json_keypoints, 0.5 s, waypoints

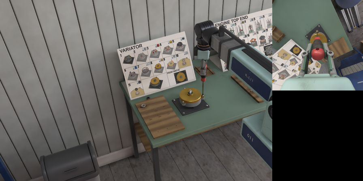R 64 -566 220, 0 0 -100, 59 81 0, 31. Base. Camera 714 546 1120, -20 -76 -62, -94 33 -11
{"arm": {"points": [63.8, -566.3, 340.4, 48.5, -586.7, 220.3, 78.6, -545.2, 220.4]}, "base": [0.0, 0.0, 0.000]}

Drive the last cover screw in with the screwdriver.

{"arm": {"points": [62.4, -570.6, 337.3, 43.1, -562.1, 217.2, 82.5, -578.4, 217.3]}, "base": [-0.1, 0.0, 0.000]}
